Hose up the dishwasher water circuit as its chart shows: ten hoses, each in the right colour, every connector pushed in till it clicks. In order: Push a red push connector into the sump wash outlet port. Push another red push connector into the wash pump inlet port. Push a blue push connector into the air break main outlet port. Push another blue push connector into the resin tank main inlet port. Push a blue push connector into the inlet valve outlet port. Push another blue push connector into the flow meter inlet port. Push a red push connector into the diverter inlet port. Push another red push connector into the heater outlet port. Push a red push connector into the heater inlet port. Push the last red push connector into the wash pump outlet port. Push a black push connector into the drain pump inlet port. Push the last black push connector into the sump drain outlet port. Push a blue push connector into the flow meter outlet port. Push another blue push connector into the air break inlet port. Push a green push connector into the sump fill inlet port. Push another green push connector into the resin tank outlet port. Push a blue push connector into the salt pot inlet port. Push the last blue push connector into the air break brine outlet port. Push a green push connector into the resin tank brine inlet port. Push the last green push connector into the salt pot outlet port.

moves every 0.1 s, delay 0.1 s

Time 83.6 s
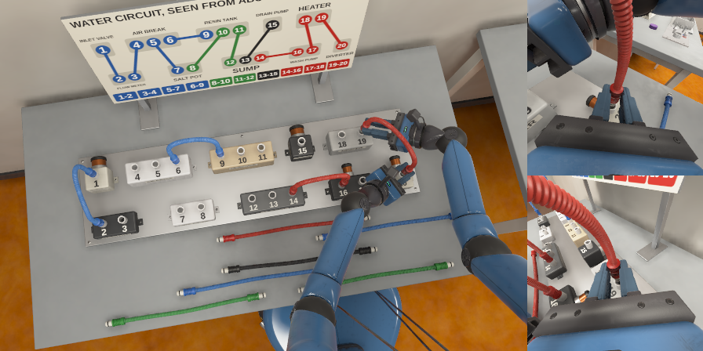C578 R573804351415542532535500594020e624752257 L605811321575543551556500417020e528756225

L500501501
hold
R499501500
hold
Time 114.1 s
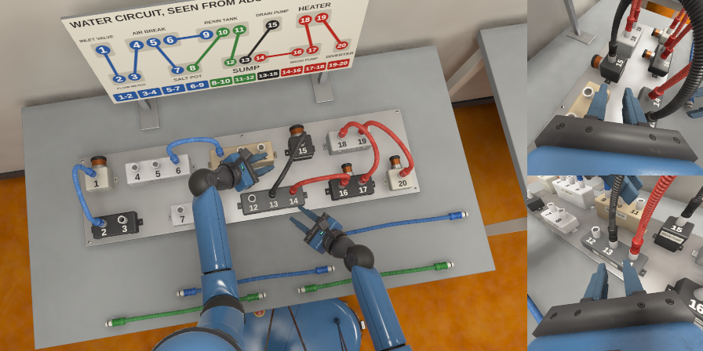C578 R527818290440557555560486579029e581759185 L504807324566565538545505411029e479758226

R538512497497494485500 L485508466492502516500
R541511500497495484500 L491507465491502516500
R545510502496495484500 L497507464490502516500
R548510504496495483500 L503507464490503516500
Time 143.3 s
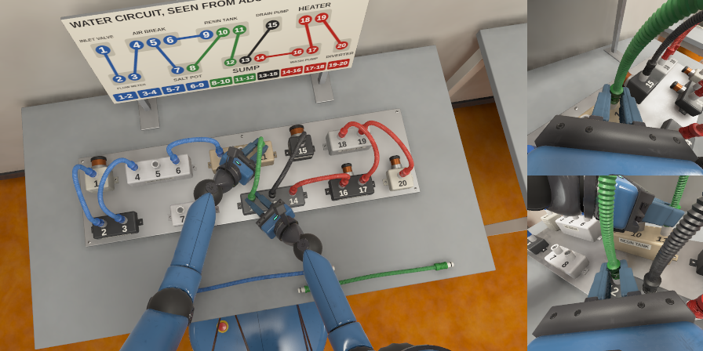C578 R493818303437543565572500570023e555758197 L501811340560543568575499434020e451751230

hold
hold
R501501499 L499501499
R507497493 L493497492
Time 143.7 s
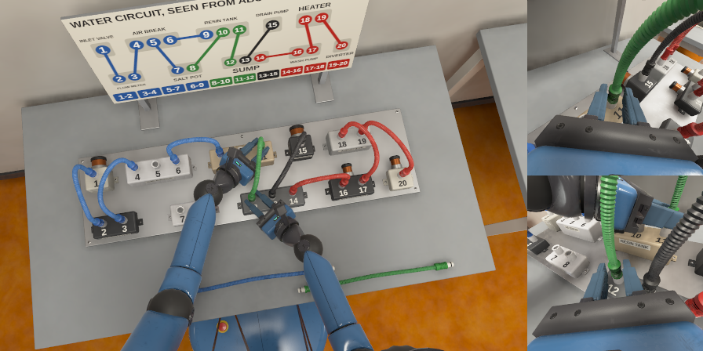C578 R493817303437542565572500570029e555758197 L501811339560543568575500434029e451751229

R513493485 L485492484500500501500
R514493479500498497500 L475490478500501503500
R513497475500495494500 L466491474499502506500
R511503474499491490500 L463497472496504510500
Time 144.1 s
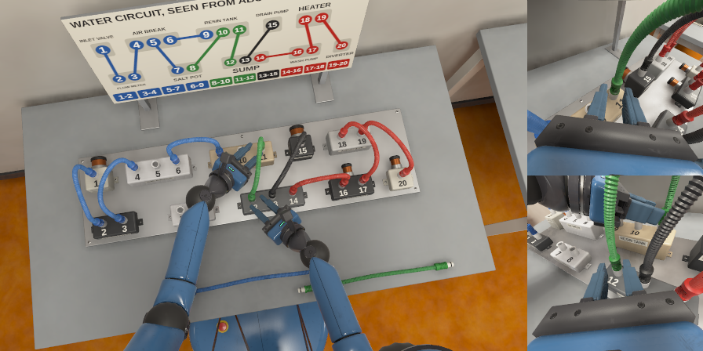C578 R498815297437544564571499571029e556756190 L494808334559544568575501434029e448755220

R510508474498489487500 L464505472494505513500
R511511477497490485500 L470511471493506514500
R513512480497490484500 L477513469492506515500
R514511483496491485500 L484513467491506516500
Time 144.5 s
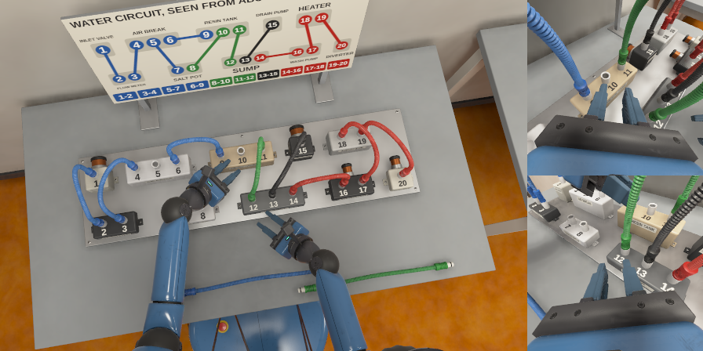C578 R502817286438557553558489580029e557754182 L479808321554559560569509428029e444758207

R516511484496492485500 L488513465491507516500
R516510484496493485500 L491513463491507515500
R517509485495493484500 L492512462491506515500
R518508486495493484500 L493512462491506516500
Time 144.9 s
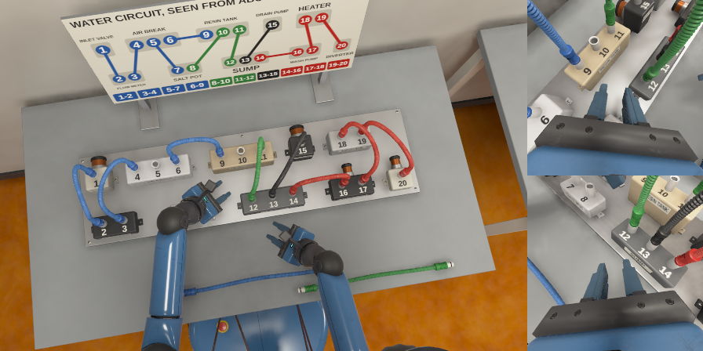C578 R509821278447573542544482588029e557753179 L473814306543578546559514421029e444759199

R518508487495493484504 L492512463491506516504
R517508486495493483500 L491511463491506515500
R517507486495493483500 L490510464491505514500
R517506486494493483500 L488510465491505514500
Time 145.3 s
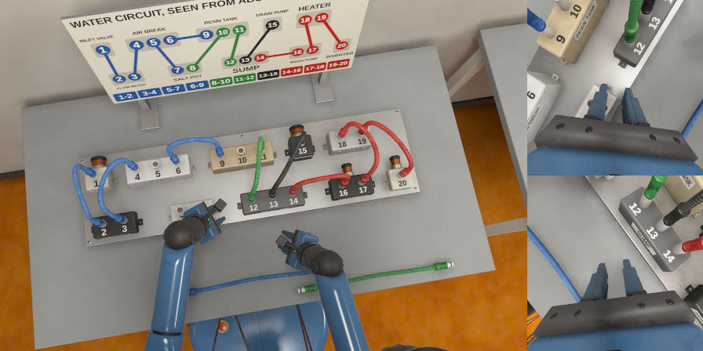C578 R517824272463587531529479593033e558753179 L469818289526591532549517414029e443759191

R518506486494493483500 L487510466492505514500
R518505486495493483500 L487510466492505514500
R517505486495493483500 L486509466491505514500
R518504486495493483500 L486509466491505513500
